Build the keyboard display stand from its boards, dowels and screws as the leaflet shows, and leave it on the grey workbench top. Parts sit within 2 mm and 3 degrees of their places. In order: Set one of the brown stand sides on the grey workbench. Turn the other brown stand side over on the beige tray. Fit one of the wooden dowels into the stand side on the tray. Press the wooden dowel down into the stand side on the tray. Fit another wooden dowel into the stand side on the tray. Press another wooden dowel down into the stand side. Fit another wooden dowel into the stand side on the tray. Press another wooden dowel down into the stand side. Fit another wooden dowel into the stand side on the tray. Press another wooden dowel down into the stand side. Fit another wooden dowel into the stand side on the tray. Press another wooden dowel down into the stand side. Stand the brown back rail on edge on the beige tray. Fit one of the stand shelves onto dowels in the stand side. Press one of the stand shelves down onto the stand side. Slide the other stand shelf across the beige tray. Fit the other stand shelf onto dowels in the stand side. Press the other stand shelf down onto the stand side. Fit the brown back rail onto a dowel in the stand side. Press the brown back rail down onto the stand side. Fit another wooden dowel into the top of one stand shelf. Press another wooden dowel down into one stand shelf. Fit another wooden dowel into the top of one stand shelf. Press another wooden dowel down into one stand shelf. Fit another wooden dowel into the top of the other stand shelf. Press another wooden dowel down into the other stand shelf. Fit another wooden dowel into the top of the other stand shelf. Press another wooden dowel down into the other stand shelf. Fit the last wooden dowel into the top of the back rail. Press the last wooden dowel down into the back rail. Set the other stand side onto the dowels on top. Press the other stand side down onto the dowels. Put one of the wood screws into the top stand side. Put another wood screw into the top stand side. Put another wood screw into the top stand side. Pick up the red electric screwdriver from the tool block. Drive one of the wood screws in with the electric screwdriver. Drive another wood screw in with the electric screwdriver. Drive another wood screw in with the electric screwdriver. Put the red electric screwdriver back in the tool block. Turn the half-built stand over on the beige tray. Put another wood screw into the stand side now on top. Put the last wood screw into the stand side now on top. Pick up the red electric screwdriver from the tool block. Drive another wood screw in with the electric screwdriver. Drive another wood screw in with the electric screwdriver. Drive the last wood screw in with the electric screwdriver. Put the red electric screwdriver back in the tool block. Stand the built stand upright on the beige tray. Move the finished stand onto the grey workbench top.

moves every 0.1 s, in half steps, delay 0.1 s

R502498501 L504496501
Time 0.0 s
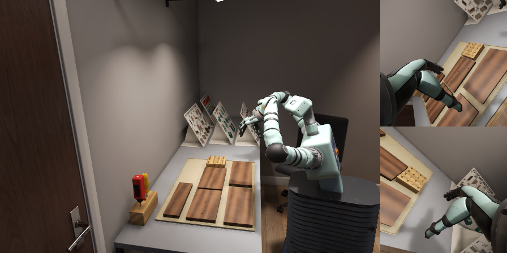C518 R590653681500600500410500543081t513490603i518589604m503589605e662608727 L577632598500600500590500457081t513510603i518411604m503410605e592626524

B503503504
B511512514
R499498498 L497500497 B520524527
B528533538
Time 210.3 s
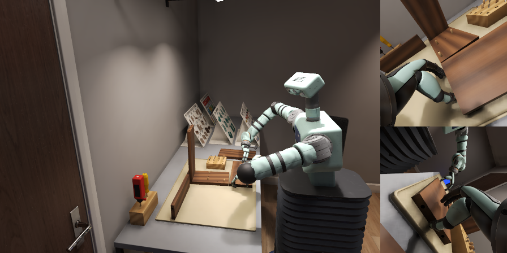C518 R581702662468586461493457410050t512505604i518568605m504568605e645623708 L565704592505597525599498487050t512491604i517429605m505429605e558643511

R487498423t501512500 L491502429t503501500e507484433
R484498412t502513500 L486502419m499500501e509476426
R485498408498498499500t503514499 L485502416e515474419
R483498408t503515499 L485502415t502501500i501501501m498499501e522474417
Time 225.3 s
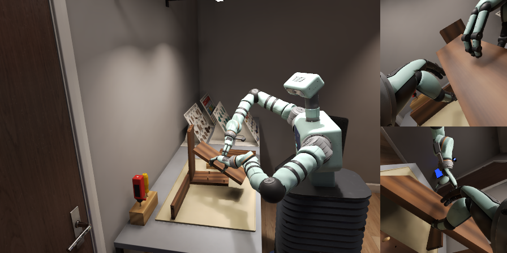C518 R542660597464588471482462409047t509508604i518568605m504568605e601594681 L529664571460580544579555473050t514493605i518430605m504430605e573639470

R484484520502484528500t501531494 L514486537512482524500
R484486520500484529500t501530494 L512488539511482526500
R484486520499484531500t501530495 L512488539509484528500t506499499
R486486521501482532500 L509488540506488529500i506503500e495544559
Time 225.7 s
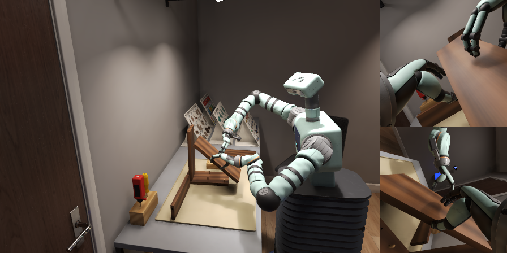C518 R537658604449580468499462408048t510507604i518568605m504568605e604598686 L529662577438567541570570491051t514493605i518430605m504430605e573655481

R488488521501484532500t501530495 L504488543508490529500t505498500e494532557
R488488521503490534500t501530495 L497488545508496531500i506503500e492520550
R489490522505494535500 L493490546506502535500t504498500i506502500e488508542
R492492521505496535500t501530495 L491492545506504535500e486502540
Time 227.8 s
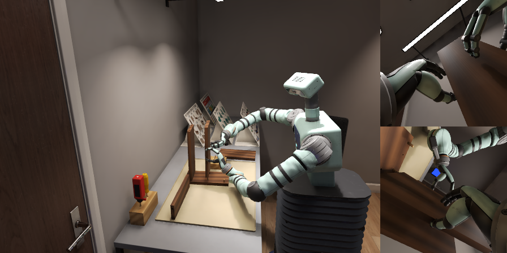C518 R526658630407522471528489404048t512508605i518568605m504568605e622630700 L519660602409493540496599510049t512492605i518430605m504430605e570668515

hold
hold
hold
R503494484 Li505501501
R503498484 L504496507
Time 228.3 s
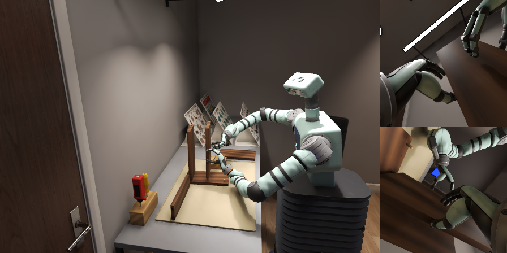C518 R527658629407522471527489404048t512507605i518568605m504568605e622631700 L520661601409493540496599510050t512492605i518430605m504430605e570668514

R503500482 L504498507
R503500482 L506500508t507500499
R503500484 L506502508
R501500484t499528495 L506502508
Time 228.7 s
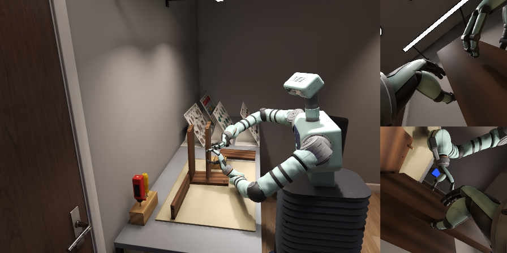C518 R527660629407522471527489404048t511508604i518568605m504568605e622632700 L520662601409493540496599510050t512492604i518430605m504430605e570668515

Lt508500500
Rt501528495
L504496507
Lt508502500
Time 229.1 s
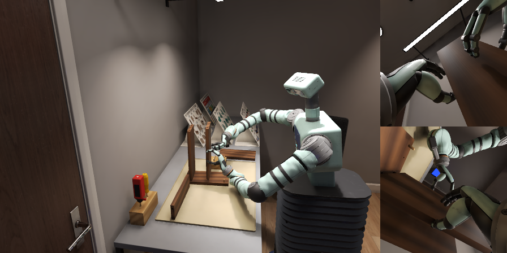C518 R527660629407522471528489404048t510508604i518568605m504568605e622633700 L520662601409492540496599510049t512490604i518428605m504430605e571668515

Rt502527496 Lt508502501i505503500
Lt508503501i505503500
R503494484
Lt509502500
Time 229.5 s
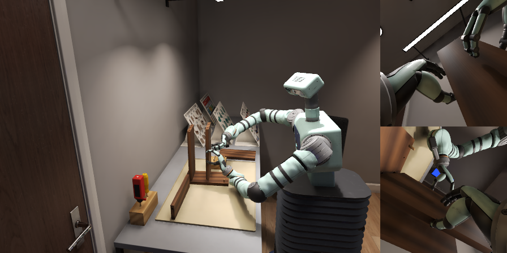C518 R527660628407522471528489404048t512507605i518568605m504568605e622633700 L519662601409493540496599509050t512492604i518430605m504430605e571668515

Lt509501500
hold
Rt500528495
Lt510501500
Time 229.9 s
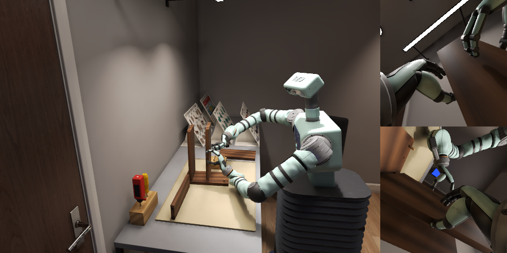C518 R527660628407522471528489404048t512507605i518568605m504568605e622633700 L519662601409493540496599509050t512492604i518430605m504430605e571668515

hold
R503496484 L506496508
R503498484 L506500508
R503500484
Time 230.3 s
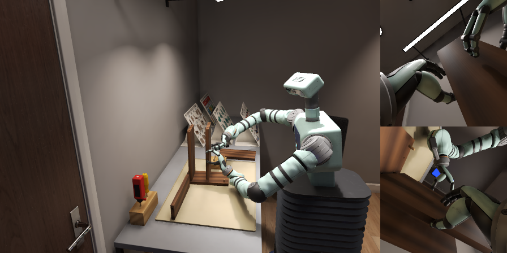C518 R527660628407522471528489404048t512507605i518568605m504568605e622633700 L519662601409492540496599509050t512492604i518429605m504430605e571668515

Rt501528495
R500496485 L504498509
hold
hold
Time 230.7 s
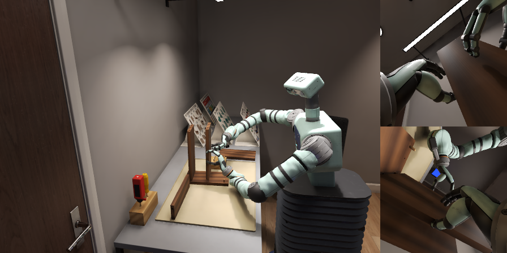C518 R527661628407522471528489404048t511508604i518568605m504568605e622633700 L519663601409492540496599509049t512491604i518428605m504430605e571669515

Rt503528495 L506496508t510503501
Li505504501
hold
Rt503528495 Lt510504500
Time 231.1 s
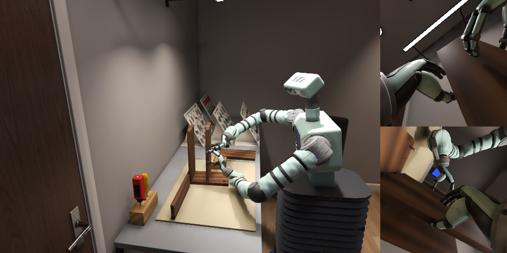C518 R527661628407522471528489404048t511508604i518568605m504568605e622633700 L519663601409493540496599509049t512491605i518429605m504430605e571669515

hold
hold
Lt509504499
R503498484 L505498510i504503499
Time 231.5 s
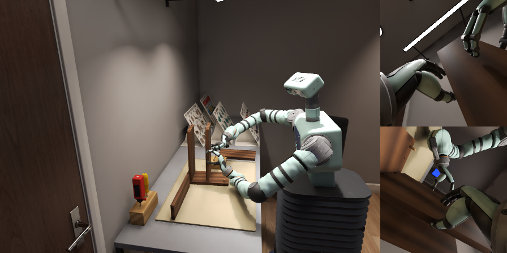C518 R527661628407522471528489404048t512508604i518568605m504568605e622633700 L519663601409492540496599509049t512491605i518429606m504430605e571669515

R503502484t503528495 L505502510
R503504484 L506506508
R501506484t504528495 L506508508i504505500
R500508485t505528495 L504508509t509505500
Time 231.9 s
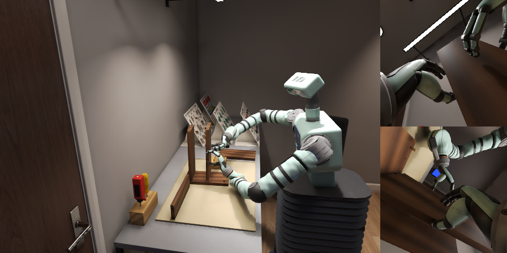C518 R528661628407521471528490404047t510508604i518568605m504568605e622634700 L520663601409492540496599510049t512490604i518427605m504430605e571669515

Rt507528495 L504506509t509506500i504507500
Li504508500
Rt510528496 Lt509507500i504509500
Li504510500
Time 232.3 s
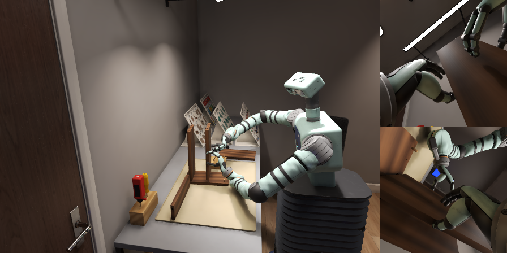C518 R527663628407521471528490404047t508508604i518568605m504568605e622635700 L519665601409492540496599510050t512490604i518426605m504430605e572670516

Rt511527496 Lt509507500i504511500
Rt512528495 Lt509507500
Li503511500
Rt512528495 Li503511500
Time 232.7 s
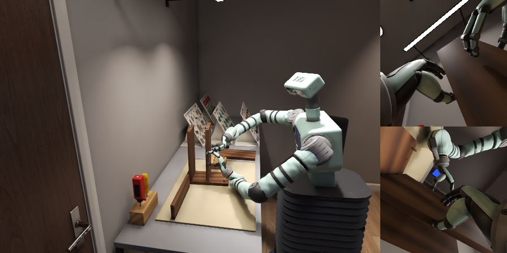C518 R527662628407521471528490404048t509508604i518568605m504568605e622634700 L519665601409492540496599510051t512492604i518427605m504430605e572670516

Li503512499
Rt511528495 Lt509506500
Rt511528495
hold
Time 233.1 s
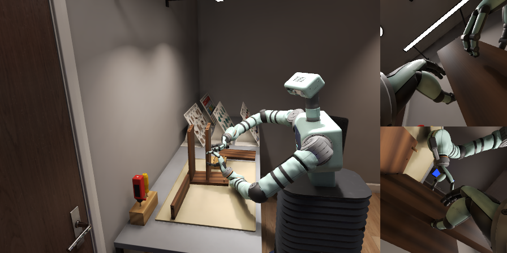C518 R527662628407521471528490404048t511508605i518568605m504568605e622634700 L520665601409492540495599510050t512492604i518429605m504430605e572670516

Li503510500
R501500490t510528495 L503500503
R502498499498496499500 L502498494
R505496504 L501494488
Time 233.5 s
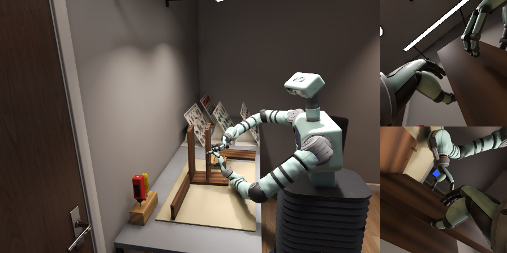C518 R527662629407521471528490404047t513509605i518568605m504568605e622634700 L520665601409492540496599510050t512493604i518432605m504430605e571670515

R507494506 L501492484t507503501i502504500
R512492503t504518496 L506492481t505501500i501500500
R520492502t500513496i500498500m500498500 L514492479t502500500i498493500m500499500
R534492497498500499500t498504499i500501500m500501500 L529492477500500500500t495497500i497491500
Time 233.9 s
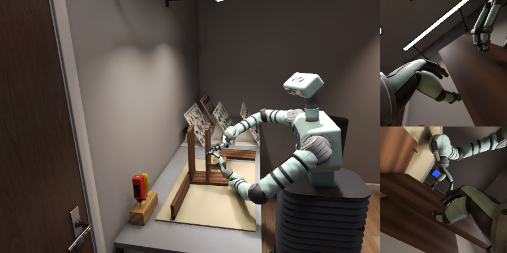C518 R529662632407521469529489405027t521529602i518568605m504568605e624633701 L520664598409493541496600509050t520497605i521438605m504430605e571669510

R547492495497502497500t494490503i500496500m500496500 L543494479499500498500t493498500i497491500m500498501e506500473
R543484489493508490500t493478504i500502500m500502500 L542484483495500490500t494499500i498493500m500496501
R529472486487514482500t494486503i500497500m500498500 L532468484491502481500m500497500
R517462486482518476500t496486501i500503500m500503500 L518458487488502478500t499503500i500495500m500496500
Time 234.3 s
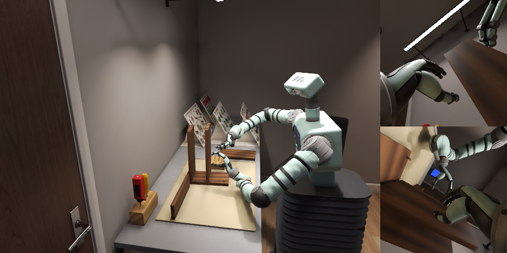C518 R537659631407526473524484404035t515519604i518567605m504567605e631631704 L528662594409500541502600505055t514495605i518427605m504427606e572668503

R511454484480520475500t498496500i500499500m500501500 L511448491488502478500t499501500i500498500m500499500
R506446487481520478500t499493500i500505500m500504500 L504442495488502476500t499505500i500495500m500495500e479460479
R500442492481518478500t500498500i500500499m500501500 L499438498488504478500t500502500i500498500m500498500e475454486
R497440495479520477500t500494500i500505500m500504500 L496436501488504478500t500506500i500495500m500494500e476454491
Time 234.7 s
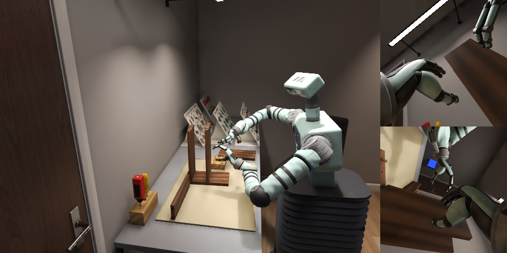C518 R539649628410539482504467406046t513511605i518569605m504569605e632626705 L530651592412521542521598496063t513498605i518423605m504423605e567659498

R495438494481520478500t500498500i500501500m500501500 L493434504486504477500t500502500i500498500m500498500e476454497
R492436498481520478500t500494500i500506501m500505500 L488434505486504477500t500505500i500495500m500495500e474450503
R488438499481522478500t500496500i500502500m500501500 L486436506488504476500t500502500i500498500m500498500e475448507
R486440498481522478500t500494500i500506500m500506500 L485440508488504476500t500505500i500495500m500495500e476446510
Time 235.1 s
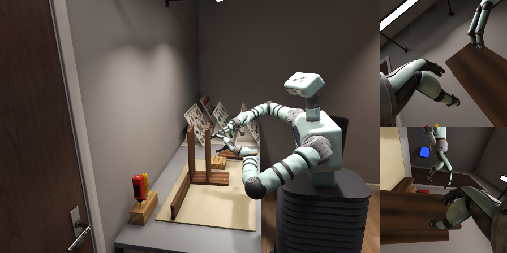C518 R538638628415551488486456412052t513507605i518571605m504571605e631620705 L528640593418538542535592486070t513502605i518419605m504420605e563651497

R485442500481522478500m500502500 L485442510486504477500t500502500i500498500m500498500e478444512
R483446501481522478500t500494500i500507500m500508500 L484446512486504477500t500504499i500496499m500495500e479442515
R480450503483522479500t500494500i500506500m500503500 L483452514486504477500t500502500i500499500m500497500e480442517
R480456503483522479500t500494500i500506500m500507500 L483456514486504475500t500504499i500496499m500495500e484442518
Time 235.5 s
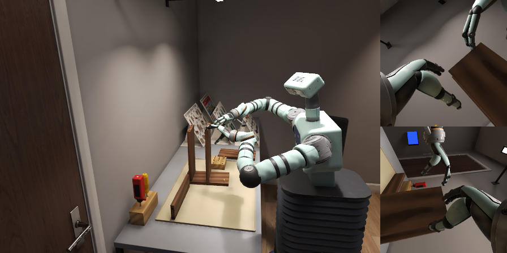C518 R534627629424565493462448423064t513501605i518578606m503576605e627612703 L524628596427556539551583475079t513506605i518415605m504415606e558639500

R479462502483522479500t500495500i500506500m500503500 L485460515486504475500
R479466500483522479500t500495499i500505499m500508500 L485466516486506477500
R479472500484522477500t500494499i500505499m500508500 L485474516486506477500
R477480502486522477500 L487478517488504478500
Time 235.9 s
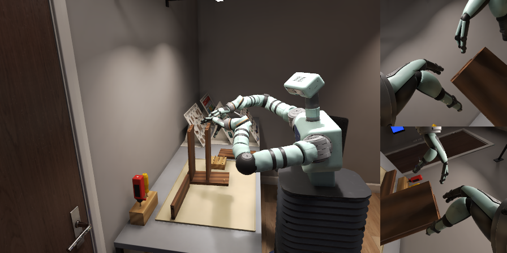C518 R529618630437578496439448440080t513493604i518586605m503585606e619606698 L520620600442574534565567463081t512510603i518411604m503411606e555624506

R477488502486522477500t500497499 L488484519486504477500
R479496500486522477500 L488492519486504477500
R479502500486522475500 L490498520486504477500
R477508500484522475500 L492506521486504477500
